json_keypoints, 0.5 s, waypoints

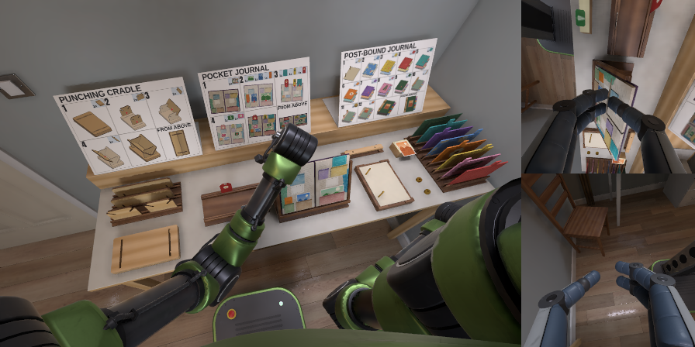R 59 -604 998, -71 -1 -71, 3 100 -4, 21, tips 0 -20 145, 12 18 147, -12 18 146. L 469 -158 1085, 0 -8 -100, 100 6 -1, 0, tips 0 7 145, 12 -7 147, -12 -7 147. Base. Camera 100 -15 1704, 52 -9 -85, -18 -98 0
{"right": {"points": [143.5, -603.5, 1082.9, 58.2, -624.9, 998.7, 59.3, -583.7, 997.2], "thumb": [0.0, -19.9, 145.2], "index": [11.5, 18.5, 146.6], "middle": [-11.5, 18.3, 146.1]}, "left": {"points": [470.0, -148.0, 1204.4, 479.4, -157.3, 1084.7, 459.5, -158.5, 1084.9], "thumb": [0.0, 7.2, 145.3], "index": [11.5, -7.2, 146.6], "middle": [-11.5, -7.2, 146.7]}, "base": [0.0, 0.0, 0.000]}

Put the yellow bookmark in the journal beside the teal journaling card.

{"right": {"thumb": [0.0, -19.5, 145.7], "index": [11.5, 18.6, 146.6], "middle": [-11.5, 18.5, 146.1]}, "left": {"points": [478.4, -278.2, 1211.3, 494.2, -287.6, 1092.3, 474.2, -288.8, 1091.5], "thumb": [0.0, 2.0, 143.3], "index": [11.5, -3.8, 144.6], "middle": [-11.5, -3.8, 144.7]}, "base": [0.2, -0.2, 0.000]}
